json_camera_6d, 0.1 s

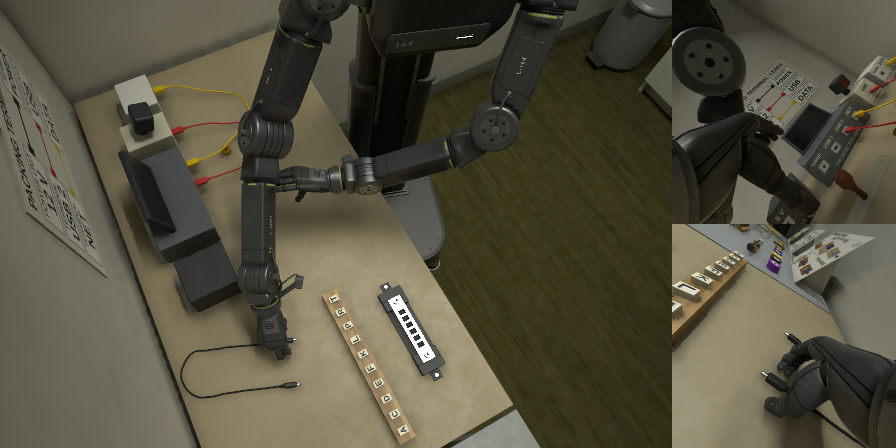R -118 267 1181, 11 41 90, 10 90 -42, 37, tips 13 14 105, 20 64 105, 5 64 105, -9 34 55, -18 33 50. L -124 -80 1198, -73 43 53, 68 39 62, 81, tips 13 10 103, 18 -89 104, 3 -90 105, -11 -90 102, -24 -88 86. Base. Camera 1198, 1 -42 -91
{"right": {"position": [-0.118, 0.267, 1.181], "rotation": [0.988, -0.143, -0.061, 0.104, 0.901, -0.422], "gripper": 0.037, "thumb": [0.013, 0.014, 0.105], "index": [0.020, 0.064, 0.105], "middle": [0.005, 0.064, 0.105], "ring": [-0.009, 0.034, 0.055], "little": [-0.018, 0.033, 0.050]}, "left": {"position": [-0.124, -0.080, 1.198], "rotation": [-0.061, -0.814, 0.577, 0.684, 0.387, 0.619], "gripper": 0.081, "thumb": [0.013, 0.010, 0.103], "index": [0.018, -0.089, 0.104], "middle": [0.003, -0.090, 0.105], "ring": [-0.011, -0.090, 0.102], "little": [-0.024, -0.088, 0.086]}, "base": [0.000, 0.000, 0.000]}

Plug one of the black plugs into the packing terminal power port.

{"right": {"position": [-0.117, 0.267, 1.181], "rotation": [0.988, -0.143, -0.061, 0.104, 0.901, -0.421], "gripper": 0.036, "thumb": [0.013, 0.016, 0.105], "index": [0.020, 0.063, 0.105], "middle": [0.005, 0.063, 0.105], "ring": [-0.009, 0.034, 0.055], "little": [-0.018, 0.033, 0.049]}, "left": {"position": [-0.124, -0.080, 1.198], "rotation": [-0.061, -0.814, 0.578, 0.684, 0.388, 0.618], "gripper": 0.081, "thumb": [0.013, 0.010, 0.103], "index": [0.018, -0.089, 0.104], "middle": [0.003, -0.089, 0.105], "ring": [-0.011, -0.090, 0.102], "little": [-0.024, -0.088, 0.086]}, "base": [0.000, 0.000, 0.000]}
